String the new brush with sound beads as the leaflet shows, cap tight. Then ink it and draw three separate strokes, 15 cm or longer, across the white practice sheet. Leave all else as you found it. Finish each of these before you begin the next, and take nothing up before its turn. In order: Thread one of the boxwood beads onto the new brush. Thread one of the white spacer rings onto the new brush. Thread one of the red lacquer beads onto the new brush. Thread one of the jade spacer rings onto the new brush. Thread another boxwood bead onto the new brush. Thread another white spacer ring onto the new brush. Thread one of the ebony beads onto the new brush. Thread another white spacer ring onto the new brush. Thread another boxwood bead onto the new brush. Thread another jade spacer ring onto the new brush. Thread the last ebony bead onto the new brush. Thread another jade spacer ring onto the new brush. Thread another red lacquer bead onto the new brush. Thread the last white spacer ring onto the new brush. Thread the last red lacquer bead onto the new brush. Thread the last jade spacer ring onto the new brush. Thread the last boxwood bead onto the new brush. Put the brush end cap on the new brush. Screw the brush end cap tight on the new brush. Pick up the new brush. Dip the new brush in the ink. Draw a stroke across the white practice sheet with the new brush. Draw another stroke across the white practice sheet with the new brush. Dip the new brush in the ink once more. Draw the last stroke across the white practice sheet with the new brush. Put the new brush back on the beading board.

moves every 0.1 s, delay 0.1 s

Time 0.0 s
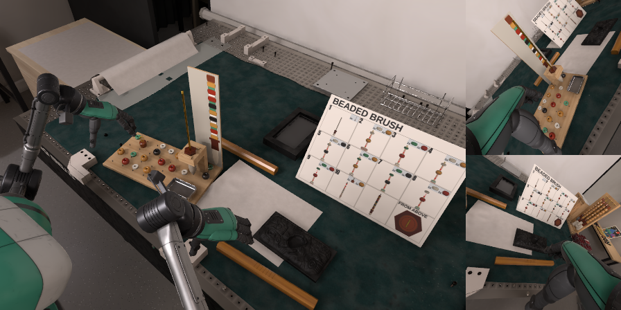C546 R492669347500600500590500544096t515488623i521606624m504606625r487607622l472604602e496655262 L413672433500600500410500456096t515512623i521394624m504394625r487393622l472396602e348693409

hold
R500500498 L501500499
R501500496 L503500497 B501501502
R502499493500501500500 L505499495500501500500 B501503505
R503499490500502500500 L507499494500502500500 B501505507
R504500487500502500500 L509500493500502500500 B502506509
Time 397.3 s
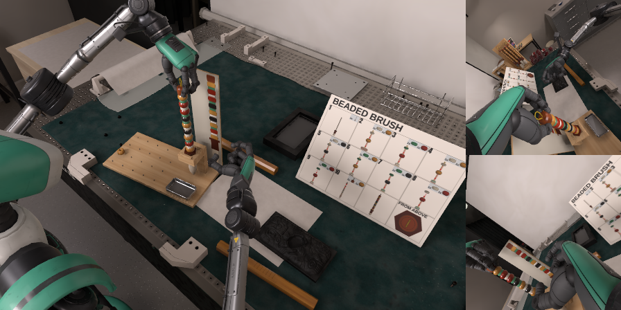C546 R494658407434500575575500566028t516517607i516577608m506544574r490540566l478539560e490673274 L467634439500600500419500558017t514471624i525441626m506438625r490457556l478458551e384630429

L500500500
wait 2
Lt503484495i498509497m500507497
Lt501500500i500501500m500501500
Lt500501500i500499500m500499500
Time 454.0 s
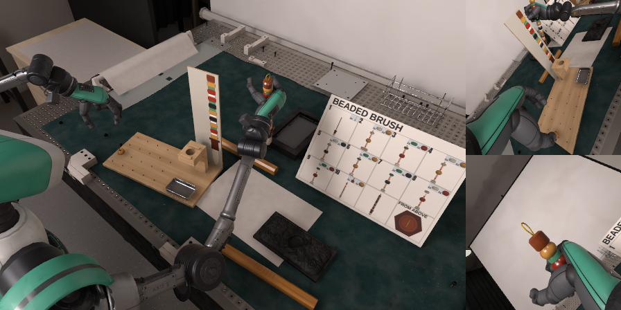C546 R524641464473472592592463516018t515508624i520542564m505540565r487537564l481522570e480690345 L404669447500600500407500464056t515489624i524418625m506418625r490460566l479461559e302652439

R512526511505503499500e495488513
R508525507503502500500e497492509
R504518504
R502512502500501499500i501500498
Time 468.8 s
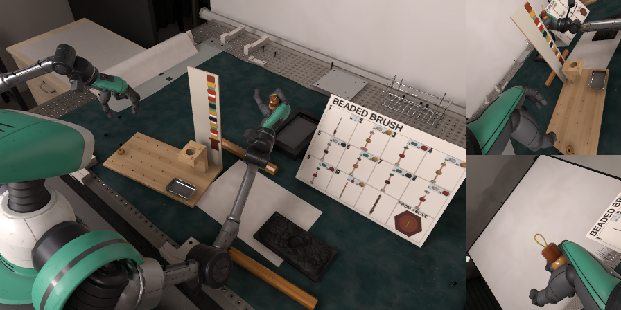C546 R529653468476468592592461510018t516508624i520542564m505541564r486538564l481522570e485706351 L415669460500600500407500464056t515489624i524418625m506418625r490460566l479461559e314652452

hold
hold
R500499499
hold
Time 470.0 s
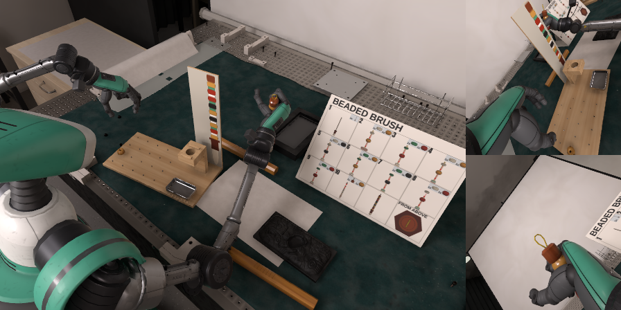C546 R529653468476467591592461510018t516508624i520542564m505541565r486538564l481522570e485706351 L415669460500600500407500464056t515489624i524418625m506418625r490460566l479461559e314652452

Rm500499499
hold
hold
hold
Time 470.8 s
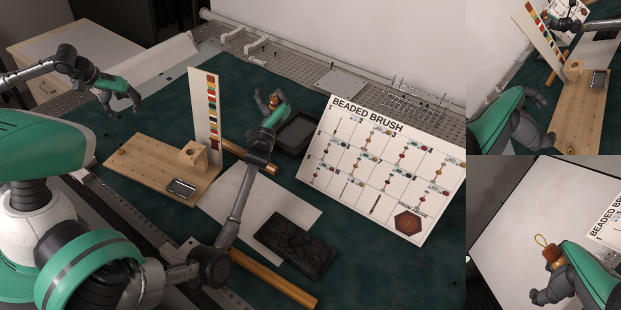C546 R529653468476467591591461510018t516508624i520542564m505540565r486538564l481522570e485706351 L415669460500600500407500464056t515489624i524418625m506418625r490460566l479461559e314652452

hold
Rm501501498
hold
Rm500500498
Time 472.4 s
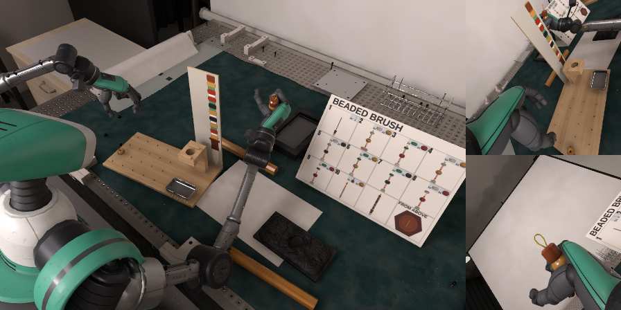C546 R529653468476467591592461510018t516508624i520542564m505540565r486538564l481522570e485706351 L415669460500600500407500464056t515489624i524418625m506418625r490460566l479461559e314652452

Rm501500498
hold
hold
Rm500500499
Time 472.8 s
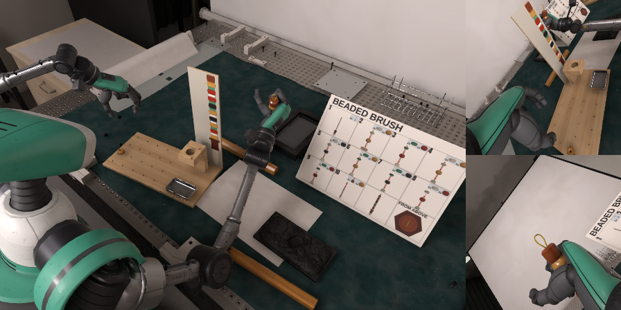C546 R529653468476467591592461510018t516508624i520542564m506541564r486538564l481522570e485706351 L415669460500600500407500464056t515489624i524418625m506418625r490460566l479461559e314652452

hold
hold
hold
hold
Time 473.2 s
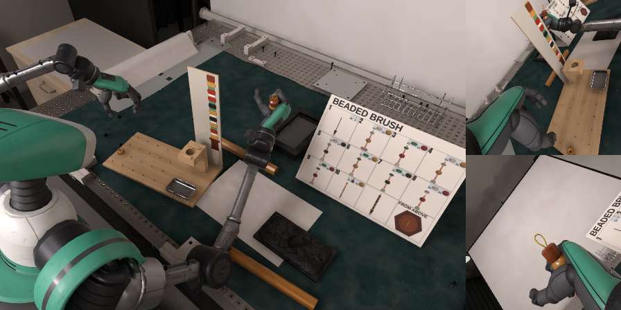C546 R529653468476467591592461510018t516508624i520542564m505541565r486538564l481522570e485706351 L415669460500600500407500464056t515489624i524418625m506418625r490460566l479461559e314652452

hold
hold
hold
hold
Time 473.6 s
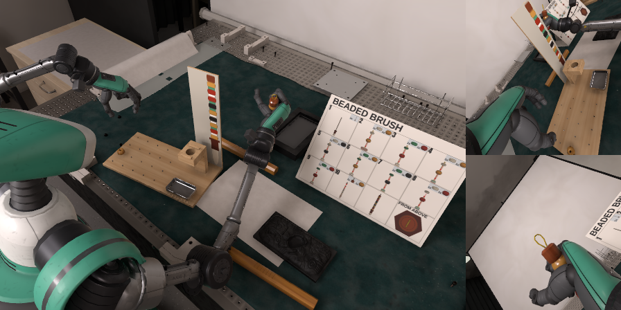C546 R529653468476467591592461510018t516508624i520542564m505541565r486538564l481522570e485706351 L415669460500600500407500464056t515489624i524418625m506418625r490460566l479461559e314652452

hold
hold
hold
hold
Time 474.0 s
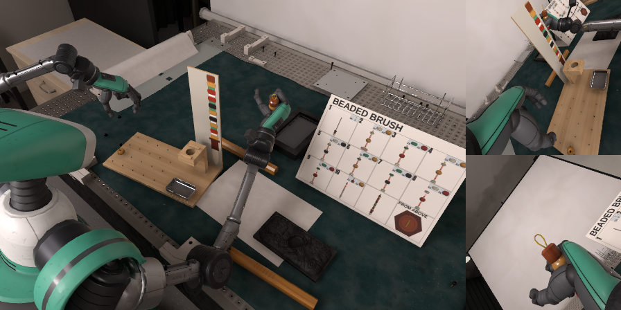C546 R528653468476467591592461510018t515508624i520542564m505541565r486538564l481522570e485706351 L415669460500600500407500464056t515489624i524418625m506418625r490460566l479461559e314652452

hold
hold
hold
hold
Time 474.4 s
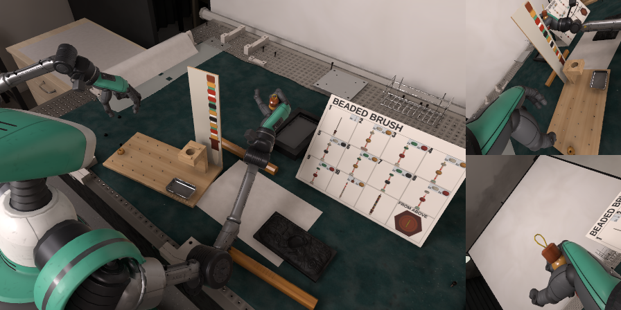C546 R529653468476467591592461510018t515509624i520542564m505541565r486538564l480522570e485706351 L415669460500600500407500464056t515489624i524418625m506418625r490460566l479461559e314652452

hold
hold
hold
hold
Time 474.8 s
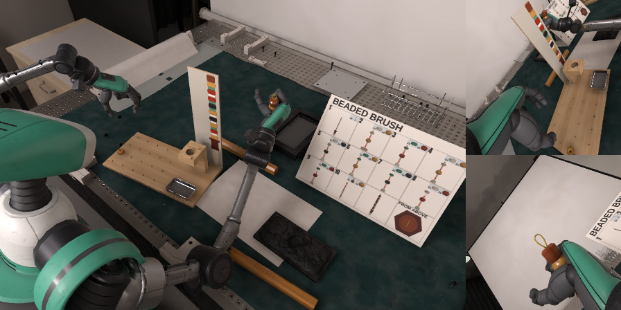C546 R529653468476467591592461510018t515508624i520542564m505541565r486538564l481522570e485706351 L415669460500600500407500464056t515489624i524418625m506418625r490460566l479461559e314652452

hold
hold
hold
hold
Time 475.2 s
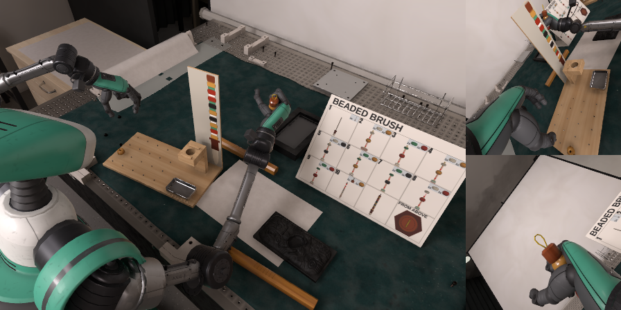C546 R529653468476467591592461510018t515508624i520542564m505541565r486538564l481522570e485706351 L415669460500600500407500464056t515489624i524418625m506418625r490460566l479461559e314652452

hold
hold
hold
hold
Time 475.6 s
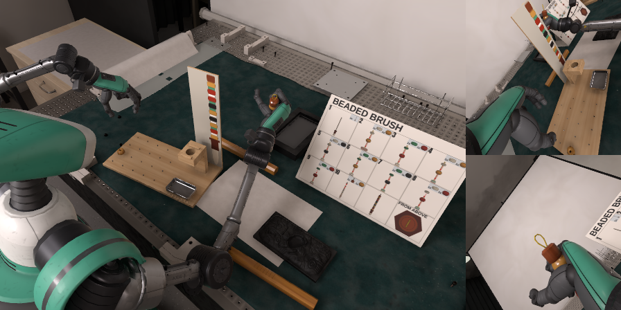C546 R529653468476467591592461510018t515508624i520542564m505541565r486538564l481522570e485706351 L415669460500600500407500464056t515489624i524418625m506418625r490460566l479461559e314652452

hold
hold
hold
hold
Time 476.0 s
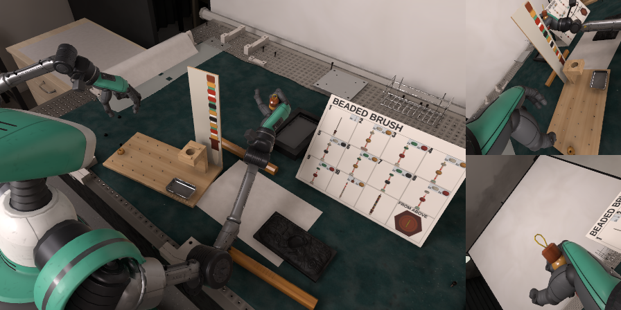C546 R529653468476467591592461510018t516508624i520542564m505541565r486538564l481522570e485706351 L415669460500600500407500464056t515489624i524418625m506418625r490460566l479461559e314652452

hold
hold
hold
hold
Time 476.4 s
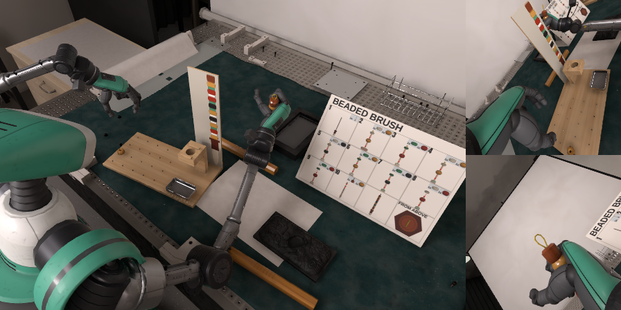C546 R529653468476467591592461510018t515508624i520542564m505541565r486538564l481522570e485706351 L415669460500600500407500464056t515489624i524418625m506418625r490460566l479461559e314652452

hold
hold
hold
hold
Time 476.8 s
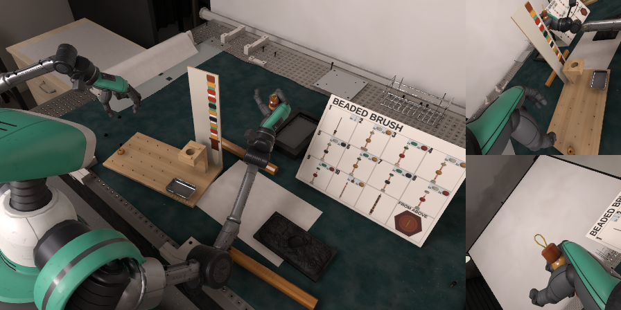C546 R529653468476467591592461510018t515508624i520542564m505541565r486538564l481522570e485706351 L415669460500600500407500464056t515489624i524418625m506418625r490460566l479461559e314652452

hold
hold
hold
hold
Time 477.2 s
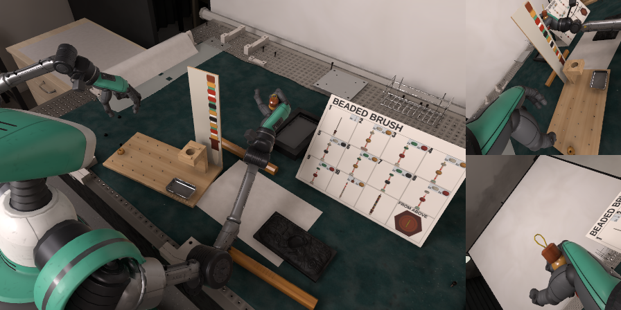C546 R529653468476467591592461510018t515508624i520542564m505541565r486538564l481522570e485706351 L415669460500600500407500464056t515489624i524418625m506418625r490460566l479461559e314652452

hold
hold
hold
hold
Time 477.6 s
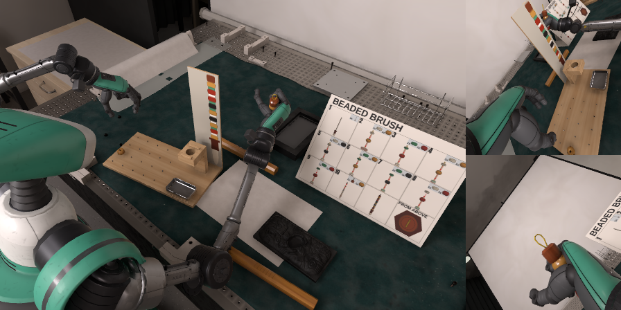C546 R529653468476467591592461510018t515509624i520542564m505541565r486538564l481522570e485706351 L415669460500600500407500464056t515489624i524418625m506418625r490460566l479461559e314652452

hold
hold
hold
hold
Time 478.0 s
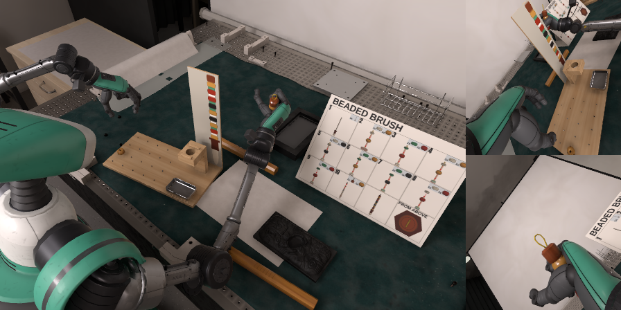C546 R529653468476467591592461510018t515508624i520542564m505541565r486538564l481522570e485706351 L415669460500600500407500464056t515489624i524418625m506418625r490460566l479461559e314652452

Rm500499498
hold
hold
Rm500500499
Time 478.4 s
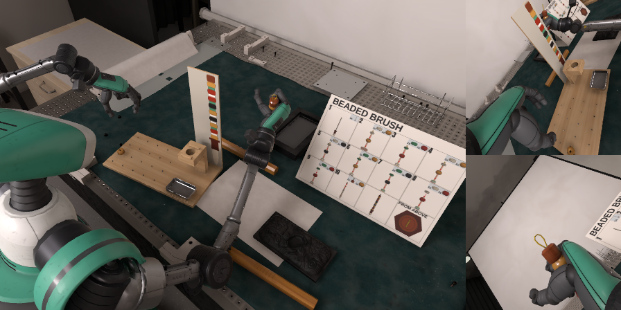C546 R529653468476467591592461510018t516508624i520542564m505540564r486538564l481522570e485707351 L415669460500600500407500464056t515489624i524418625m506418625r490460566l479461559e314652452

Rm500501499
hold
hold
hold
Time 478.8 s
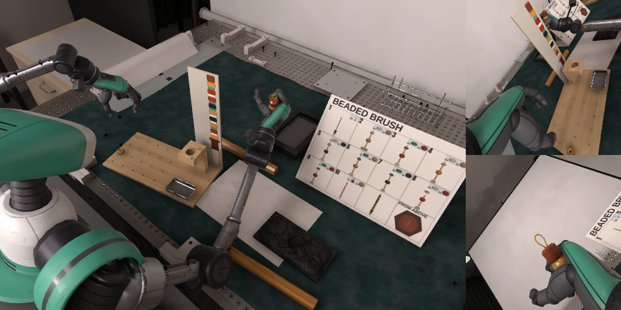C546 R529653468476467591592461510018t515508624i520542564m505541565r486538564l481522570e485706351 L415669460500600500407500464056t515489624i524418625m506418625r490460566l479461559e314652452

hold
Rm501499499
hold
hold
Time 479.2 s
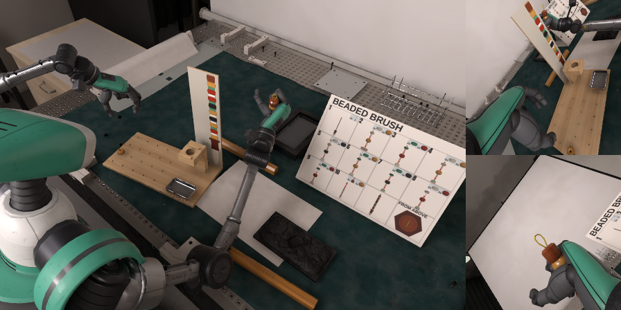C546 R529653468476467591592461510018t515508624i520542564m506540565r486538564l481522570e485706351 L415669460500600500407500464056t515489624i524418625m506418625r490460566l479461559e314652452

Rm500500498e506496497
Re510493494
Re513491492
Re514489492
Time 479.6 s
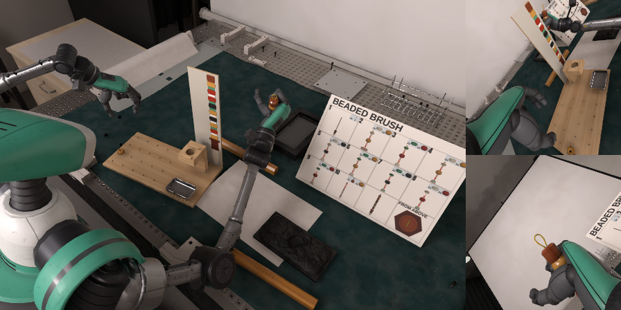C546 R529653468476467591592461510018t515508624i520542564m505540565r486538564l481522570e488704349 L415669460500600500407500464056t515489624i524418625m506418625r490460566l479461559e314652452

Re516487491
Re517483490
Re518480490
Re518477491
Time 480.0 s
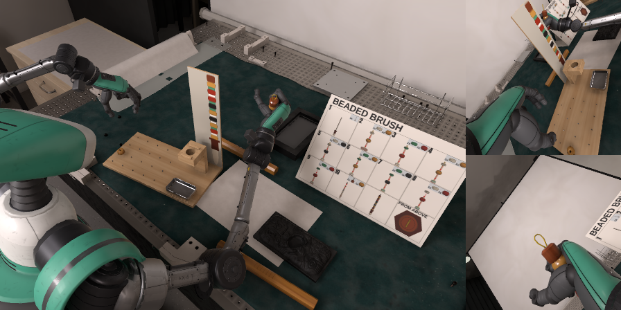C546 R528653468476467591592461510018t516508624i520542564m505540565r486538564l481522570e495698345 L415669460500600500407500464056t515489624i524418625m506418625r490460566l479461559e314652452

Re517476492
Re516474493
Re515472495
Re513471496
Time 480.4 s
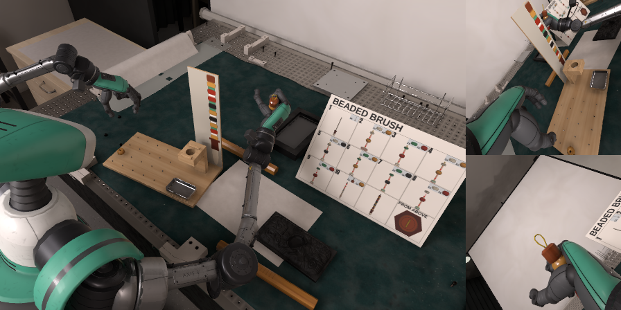C546 R529653468476467591592461510018t516508624i520542564m505540565r486538564l481522570e502687342 L415669460500600500407500464056t515489624i524418625m506418625r490460566l479461559e314652452

Re511471498
Re507477499
hold
hold
